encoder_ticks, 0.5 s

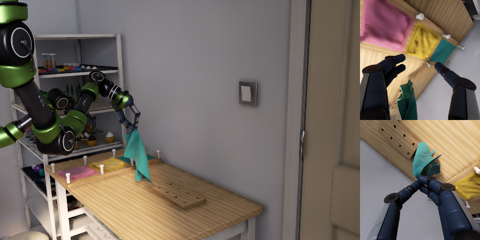R joints -37 24 100 -59 -98 -117, 590 -8 1046, 32 -16 -93, -63 70 -34, 0, tips 0 -6 146, 12 5 147, -12 5 148. L joints -7 -12 134 -27 -64 -149, 492 234 985, 38 8 -92, 84 39 38, 60, tips 0 39 145, 12 -38 147, -12 -37 147. Torso joints 651. Base. Camera -136 -1302 1383, 59 78 -21, 80 -61 -3
1624,2325,3191,1373,929,714,0,0,-6,146,12,5,147,-12,5,148,1969,1907,3570,1743,1314,352,60,0,39,145,12,-38,147,-12,-37,147,651,0,0,2048

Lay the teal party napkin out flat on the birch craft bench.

1624,2327,3190,1373,929,713,0,0,11,138,12,-7,141,-12,-10,141,1970,1906,3573,1744,1313,350,60,0,39,146,12,-39,147,-12,-38,147,663,0,0,2048
